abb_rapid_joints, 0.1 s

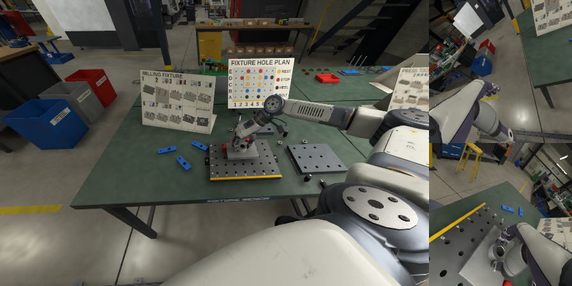R joints 67 82 -79 105 118 -58 -63, 448 -352 930, 1 1 -100, 30 95 1, 34, tips 15 21 124, 24 70 126, 6 70 125, -10 43 56, -22 42 51. L joints -9 75 46 119 80 -94 18, 412 464 1136, 0 0 -100, -100 0 0, 96, tips 15 12 123, 21 -106 124, 4 -106 125, -13 -107 122, -28 -104 102. Torso joints 704. Base. Head -28 47. Camera 121 -38 1416, 61 -32 -73, -47 -88 0
T_ROB_R: MoveAbsJ [67.3,82.4,-79.0,104.5,117.7,-58.0,-62.8], vmax, fine, tool0;
T_ROB_R: g_MoveTo 33.7;
T_ROB_R: Set_thumb [15.3,21.4,124.3];
T_ROB_R: Set_index [24.1,70.2,125.9];
T_ROB_R: Set_middle [6.0,70.0,125.4];
T_ROB_R: Set_ring [-10.0,42.5,56.1];
T_ROB_R: Set_little [-22.0,41.9,51.0];
T_ROB_L: MoveAbsJ [-8.5,74.7,45.7,118.9,80.3,-94.4,17.6], vmax, fine, tool0;
T_ROB_L: g_MoveTo 96.0;
T_ROB_L: Set_thumb [15.0,12.0,123.1];
T_ROB_L: Set_index [21.1,-105.7,124.2];
T_ROB_L: Set_middle [4.0,-106.2,125.3];
T_ROB_L: Set_ring [-12.6,-106.9,121.5];
T_ROB_L: Set_little [-28.2,-104.4,102.2];
Set_torso [704.0];
Set_base [0.0,0.0,0.0];
Set_head [-27.8,46.6];

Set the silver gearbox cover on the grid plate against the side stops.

T_ROB_R: MoveAbsJ [67.6,82.1,-78.8,104.4,117.5,-58.3,-62.3], vmax, fine, tool0;
T_ROB_R: g_MoveTo 18.9;
T_ROB_R: Set_thumb [17.3,49.5,115.4];
T_ROB_R: Set_index [21.7,54.1,121.6];
T_ROB_R: Set_middle [5.8,56.0,120.3];
T_ROB_R: Set_ring [-10.1,42.7,56.0];
T_ROB_R: Set_little [-21.6,42.0,51.0];
T_ROB_L: MoveAbsJ [-8.5,74.5,45.9,119.0,80.2,-94.5,17.5], vmax, fine, tool0;
